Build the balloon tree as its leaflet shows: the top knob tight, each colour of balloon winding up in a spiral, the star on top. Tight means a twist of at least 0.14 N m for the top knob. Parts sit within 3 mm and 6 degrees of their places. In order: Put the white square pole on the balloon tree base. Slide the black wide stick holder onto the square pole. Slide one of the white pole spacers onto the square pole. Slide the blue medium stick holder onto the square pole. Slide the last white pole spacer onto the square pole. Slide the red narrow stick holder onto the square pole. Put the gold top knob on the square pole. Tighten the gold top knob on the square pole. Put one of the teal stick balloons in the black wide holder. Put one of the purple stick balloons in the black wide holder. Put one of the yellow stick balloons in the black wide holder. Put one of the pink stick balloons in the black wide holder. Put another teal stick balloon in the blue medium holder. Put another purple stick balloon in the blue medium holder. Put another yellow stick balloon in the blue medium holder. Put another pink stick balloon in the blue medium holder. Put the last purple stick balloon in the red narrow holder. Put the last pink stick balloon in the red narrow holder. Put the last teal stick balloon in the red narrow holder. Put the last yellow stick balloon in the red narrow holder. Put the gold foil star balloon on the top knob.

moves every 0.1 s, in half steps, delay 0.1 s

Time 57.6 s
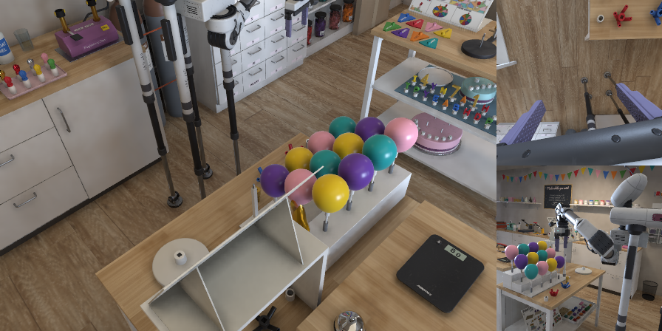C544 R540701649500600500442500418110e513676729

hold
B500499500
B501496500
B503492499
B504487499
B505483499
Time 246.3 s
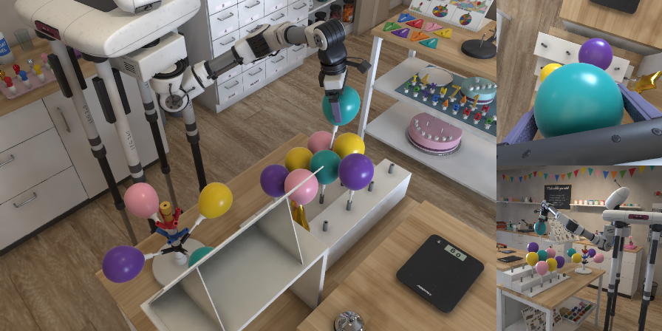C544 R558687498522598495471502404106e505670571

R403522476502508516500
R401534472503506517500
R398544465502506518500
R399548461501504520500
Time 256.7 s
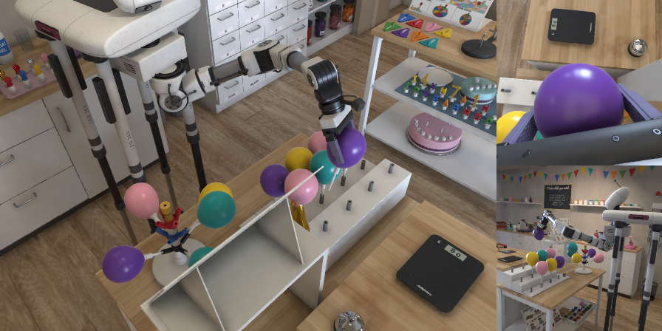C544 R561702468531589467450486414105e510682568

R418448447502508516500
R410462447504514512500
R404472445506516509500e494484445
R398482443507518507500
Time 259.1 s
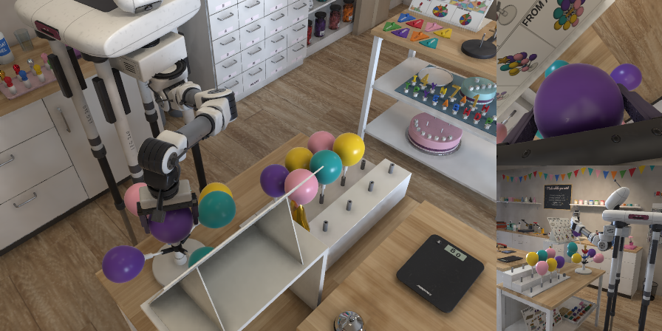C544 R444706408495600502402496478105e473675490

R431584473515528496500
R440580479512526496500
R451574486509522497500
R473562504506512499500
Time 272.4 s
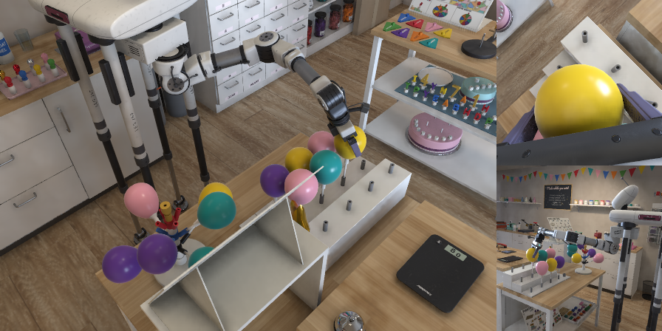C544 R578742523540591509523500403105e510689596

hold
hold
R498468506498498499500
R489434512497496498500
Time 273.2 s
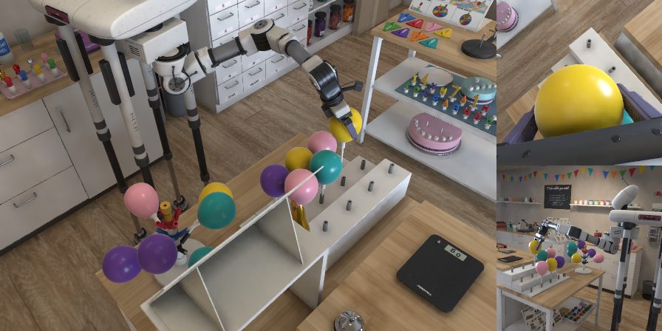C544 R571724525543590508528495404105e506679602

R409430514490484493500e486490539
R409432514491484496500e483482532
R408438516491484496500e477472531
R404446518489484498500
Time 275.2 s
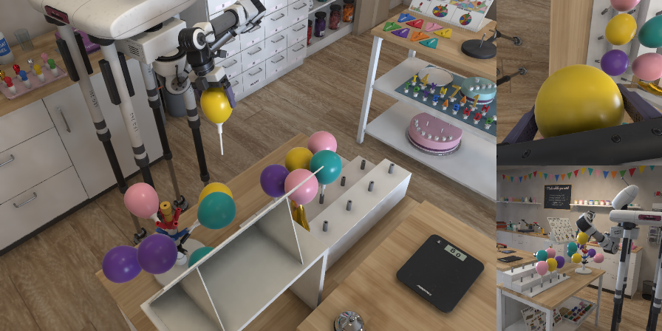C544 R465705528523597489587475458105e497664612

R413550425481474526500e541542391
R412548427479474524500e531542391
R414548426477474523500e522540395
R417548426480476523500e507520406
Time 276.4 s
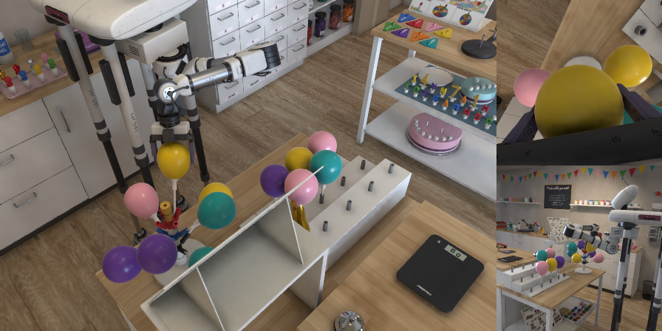C544 R431732494499594466600500497105e507681565

R503506495499500502500
R505510489498502503500
R503512485
R500512486
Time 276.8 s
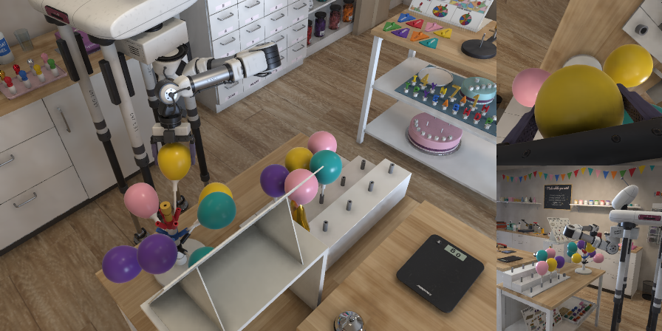C544 R432733493498594465600501496105e507683565

R498516484
R498516484
R499520483
R499522480497500501500
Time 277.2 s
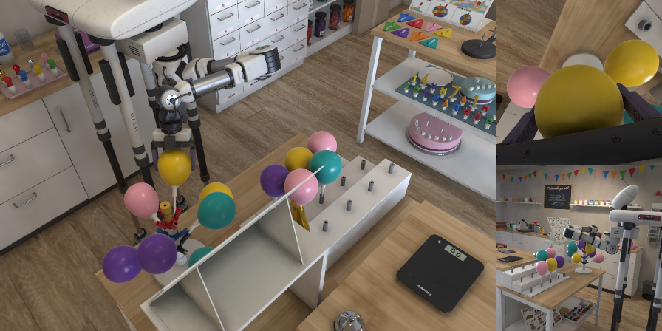C544 R432736490498594465600501496105e507684563

R499524480496500499500
R499522483496500499500
R499516490
hold
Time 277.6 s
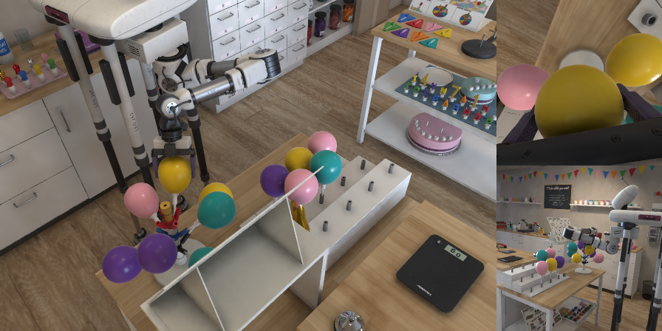C544 R432741486498593463600501496105e507686560

hold
R499502497500500500514
hold
hold
hold
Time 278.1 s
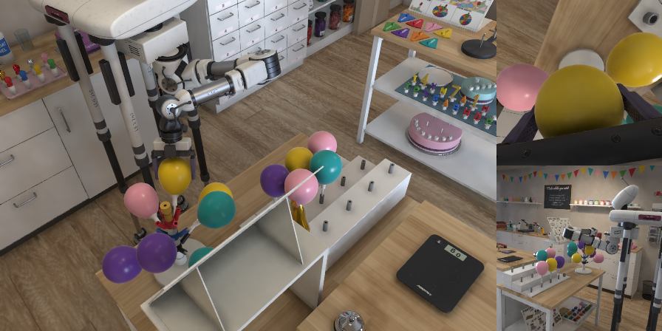C544 R431741486498593463600501496106e507686560

hold
hold
R500496500
R499484490
R501468481
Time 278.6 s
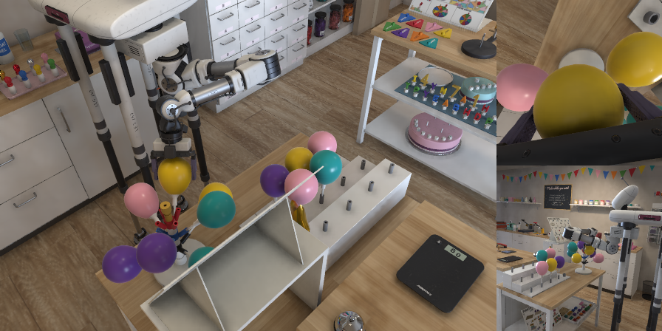C544 R431742485498593463600501496110e507686559

R499450490
R499436504
R502426516
R506424521
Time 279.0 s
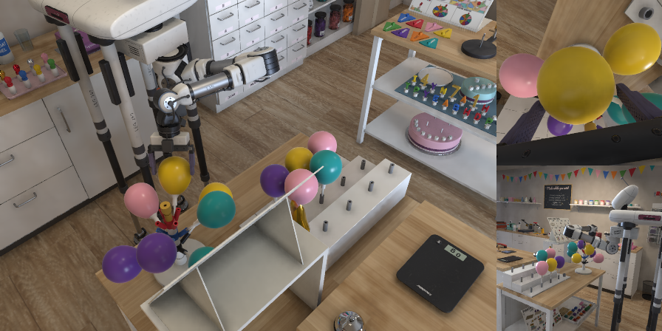C544 R431732484498593463600501496110e505682559

R525438531504506498500
R548458544509516494500
R572484555512524489500e522528565
R589504561515528484500e523538573
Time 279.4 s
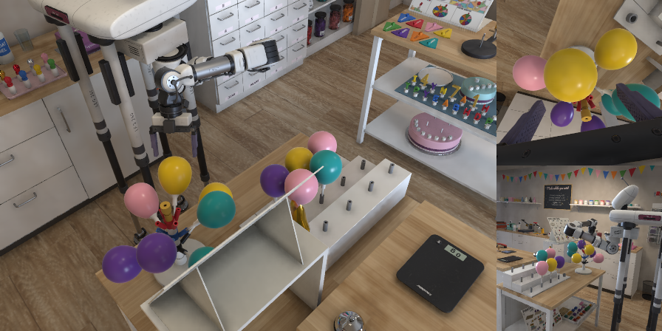C544 R436719490498594465600499491110e506679568

R597514564518532483500e522542579
R598514565518532483500e516540580
R601516562518532483500e509532580
R602520560518532483500e497506592
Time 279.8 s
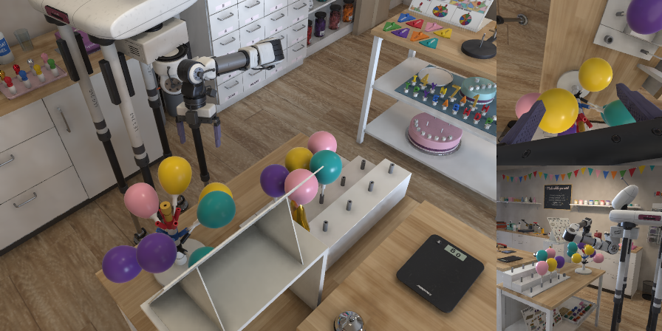C544 R456720503502597476594491469110e511688584

R603524554517532485500e491500590
R604528550516532487500e484490585
R603532544516532487500e487502570
R603534540516532487500e483494561
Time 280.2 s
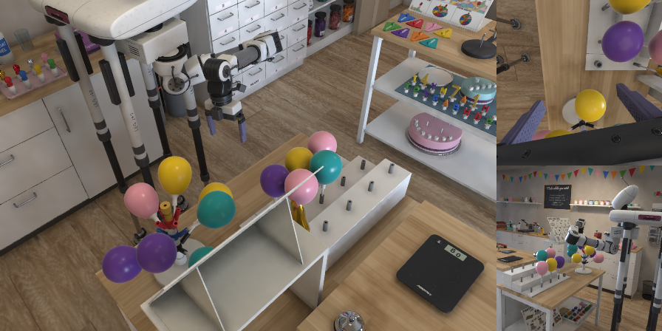C544 R477725515507599487583487446110e509689602

R604538535517532489500e483490551
R606538532517530489500e489500538
R606538532515530488500e495516530
R606536532514530490500
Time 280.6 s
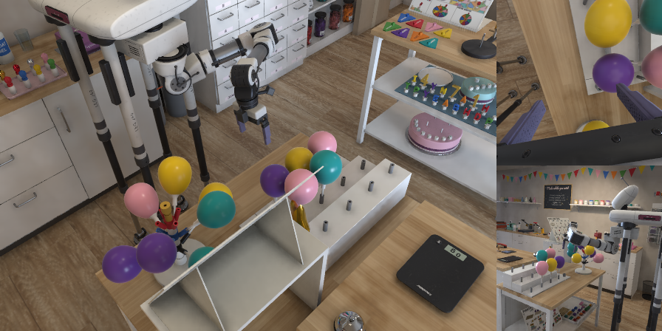C544 R499732523513599496567488427110e506689613

R607530535514530490500
R608526536513530492500
R610522537511530491500
R610518537511530491500
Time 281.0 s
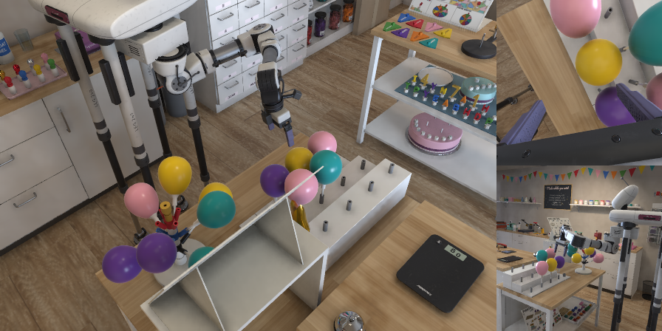C544 R521739530519598502549492413110e505693619

R609512539511530491500
R606514539511528491500
R586526533507520493500
R564538523503514495500
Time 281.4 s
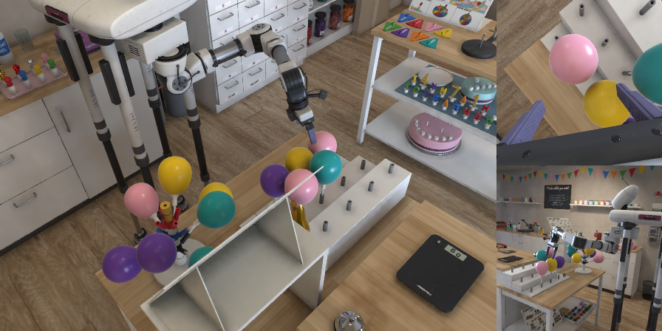C544 R544742539525597505529498404110e504694622

R534530510502508497500
R512512503
hold
hold
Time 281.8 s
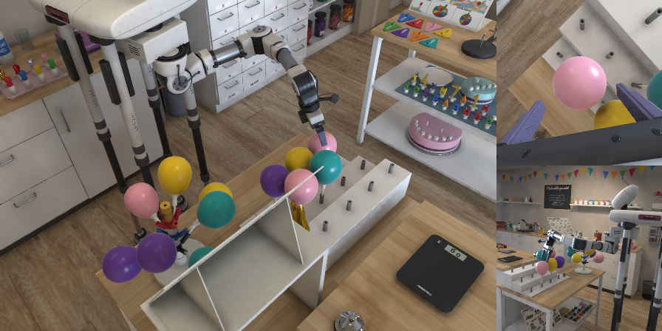C544 R553748542527596506523499403110e504697623

hold
hold
R499498497
hold
R498500499
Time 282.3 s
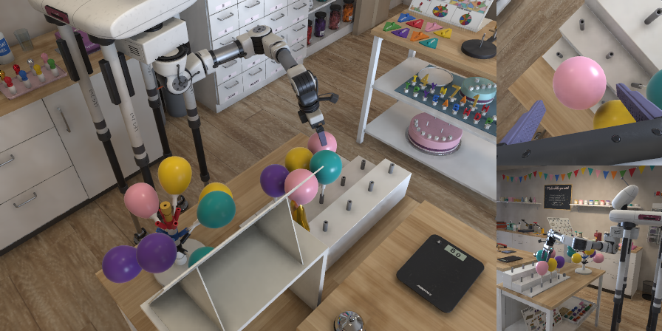C544 R552748542528596506523499403110e504697623

hold
hold
R507522500
R513542502
R515548503
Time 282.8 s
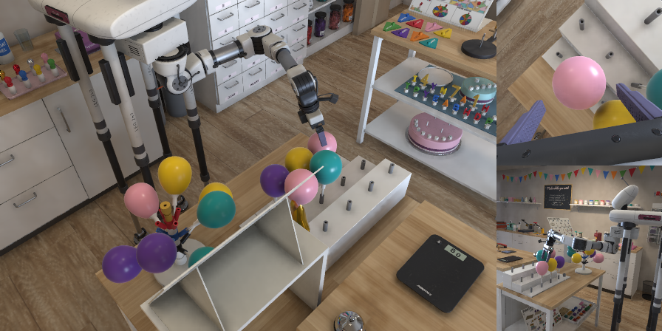C544 R553749542528596506523499403110e504697623

R513542502501500498500
R511538502
R511538502e502526501
R511536502
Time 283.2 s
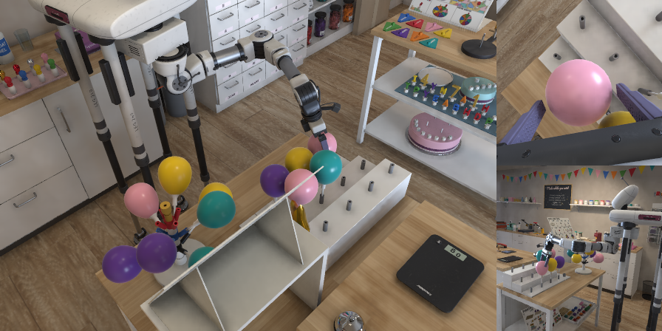C544 R556759543528596506523500403110e505702622

R511534502
R509530501
R507524500
R504514501
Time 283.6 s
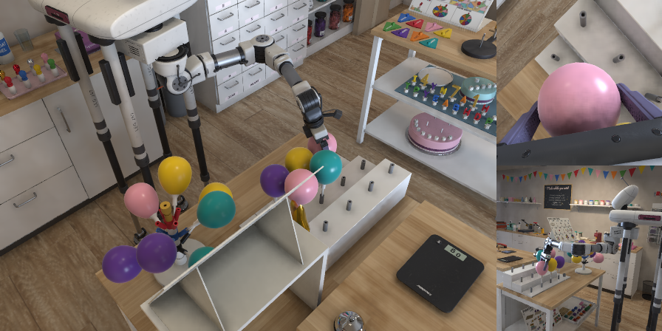C544 R558766543528596506523500403110e505706622

hold
R500500500
R500500500500500500494
hold
hold
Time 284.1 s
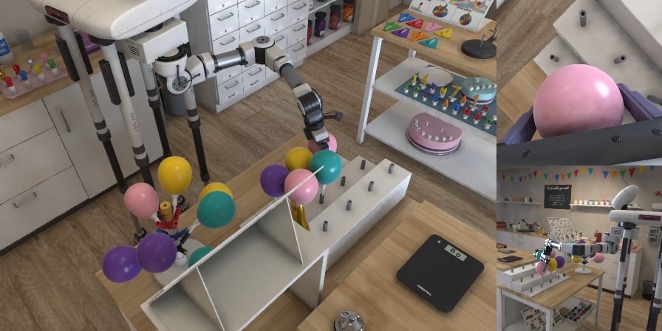C544 R558768543528596506523500403110e505707622

hold
R500500500500500500494
hold
R500496500
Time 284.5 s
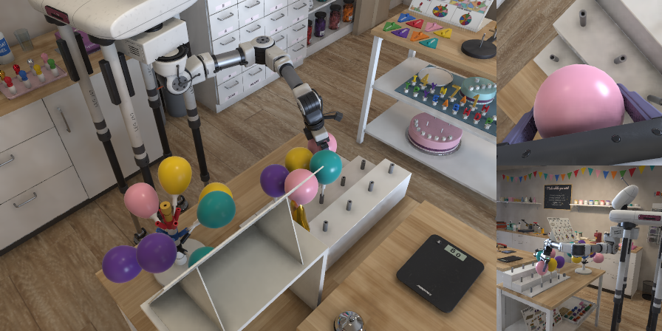C544 R558768543528596506523500403105e505707622

R500474500
R500448500
R500434500
R502438501
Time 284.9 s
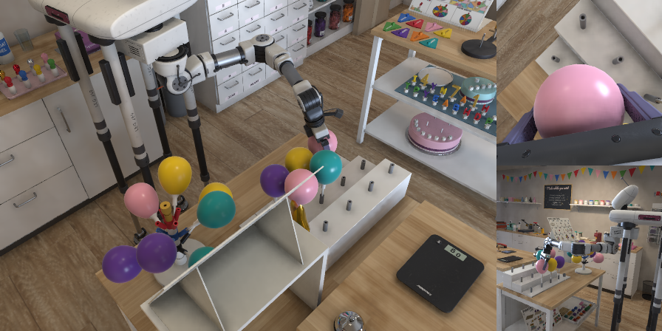C544 R558762543528596506523500403105e505704622

R502462501
R500486500
hold
hold
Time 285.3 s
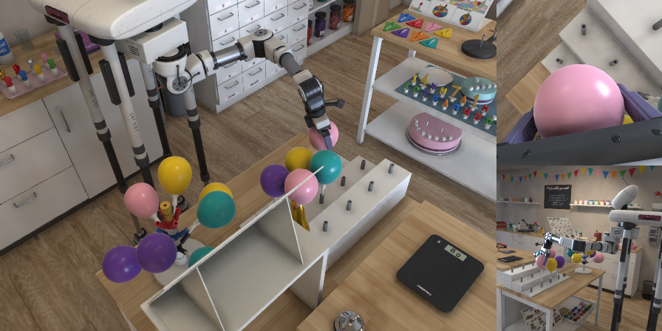C544 R558754543528596506523500403105e505700622

R475472505499508502500
R447444511499518504500
R422432508498528506500e477478538
R411440501499534509500
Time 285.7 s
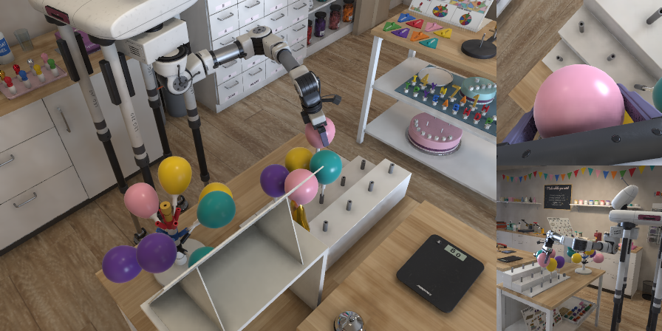C544 R553748544527596504517499401105e503697625

R407444496499538512500
R406444497499538512500
R406444497499538512500
R406444497499540512500
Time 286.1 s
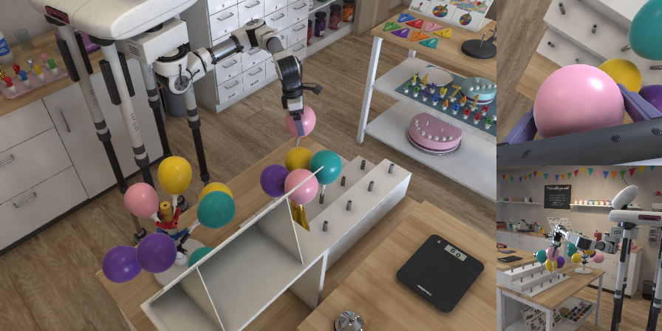C544 R535736544521598497491499400105e499693632

R404442496499540512500
R404442496501538510500e486466507
R405442495501538510500e482452505
R407444491501538510500e488460499
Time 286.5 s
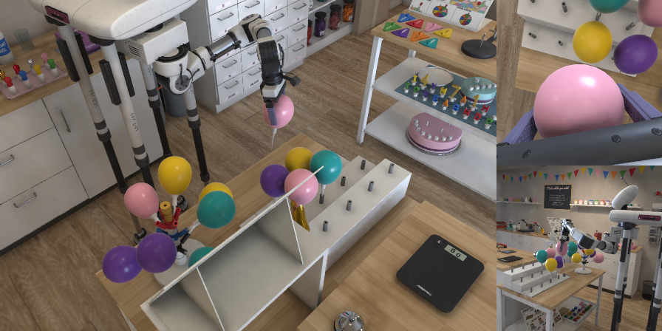C544 R515724543513599492464497407105e496689634

R412446485499538509500
R414448474498538506500
R417452462499536504500
R422456451499534502500
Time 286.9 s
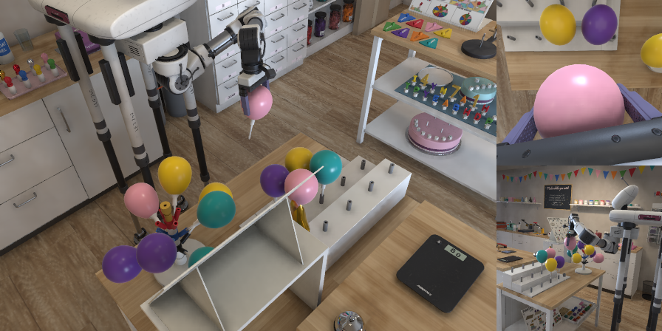C544 R496712539506599488441494420105e495682632

R427458440498532499500e520462434
R431460430497530498500e520462422
R433464420496528495500e525468404
R436468412496528492500
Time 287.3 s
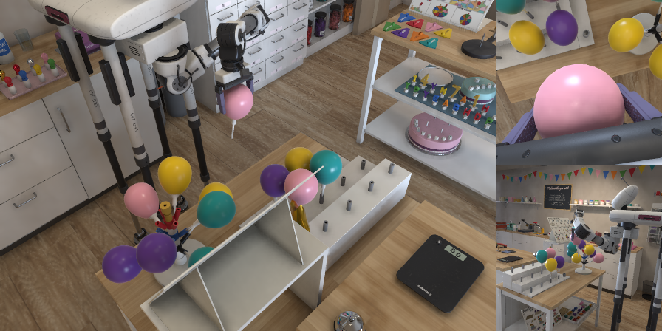C544 R481703527504599487423494436105e499675618

R439470407495528489500
R440468405494526491500e504466390
R438468406494526491500e501476383
R440468405494526491500e499492372
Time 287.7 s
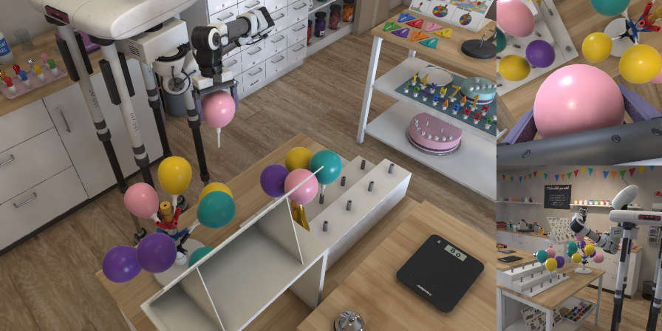C544 R468696508507598483412498452105e502667595

R440468405495528489500e488490377
R439468407497528491500e474482387
R438470409495526489500e471494385
R439476411495526489500e466498391
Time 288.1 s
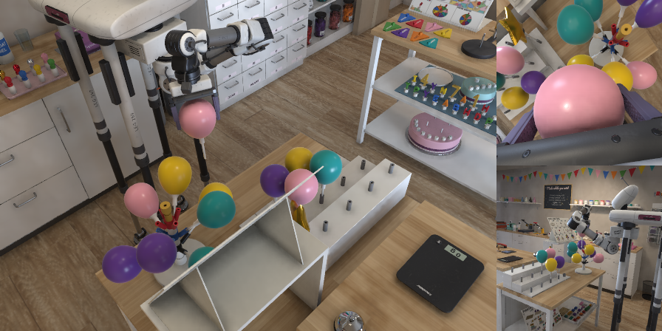C544 R455690488510597479404503471105e499664569

R437484417496524488500e457488406
R435492428497524486500e452492410
R430502439498522484500e452504410
R426516446501520481500e446500419
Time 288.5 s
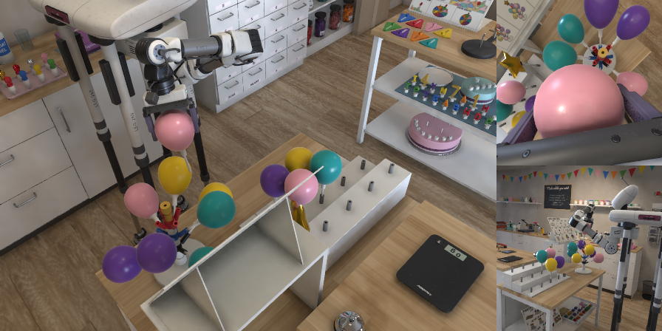C544 R442686471514596475401511488105e491662548

R422528455500518478500e438490430
R416538464501518477500
R415546472502516475500e434504430
R416554478503516473500e431518423
